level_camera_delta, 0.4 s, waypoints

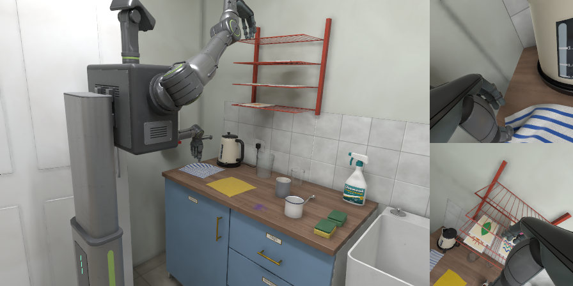R 125 -219 1529, 0 100 0, 71 0 71, 114, tips 18 -13 147, 25 124 148, 5 125 149, -15 125 145, -33 123 122. L -96 581 1888, 0 100 -2, 4 -2 -100, 45, tips 18 -24 148, 25 -87 149, 5 -87 149, -15 -88 145, -33 -90 130. Camera 1497, 1 24 97, 100 -3 0

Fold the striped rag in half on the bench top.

R500500500500500500500 L487509479485481498501t500500500i500500500m500500500r500501500l500500500
